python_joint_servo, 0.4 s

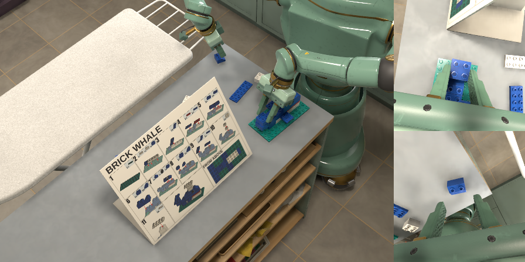R joints 131 89 -112 135 150 -117 122, 311 -330 898, -25 18 -95, -58 -81 0, 48. L joints 128 8 -107 109 102 -80 111, 498 -46 919, 44 -12 -89, -29 -96 -1, 31. Torso joints 200. Base. Camera 1298 337 2179, -42 -36 -83, -54 84 -8
right.servo_j([2.283, 1.562, -1.951, 2.361, 2.626, -2.048, 2.130])
right.gripper.move(0.048)
left.servo_j([2.236, 0.132, -1.871, 1.901, 1.788, -1.396, 1.933])
left.gripper.move(0.031)
torso.move(0.200)
base.move(0.000, 0.000, 0.000)

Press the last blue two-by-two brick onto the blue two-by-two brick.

right.servo_j([2.285, 1.560, -1.950, 2.358, 2.630, -2.051, 2.131])
left.servo_j([2.225, 0.123, -1.876, 1.878, 1.816, -1.397, 1.917])
left.gripper.move(0.021)
torso.move(0.199)
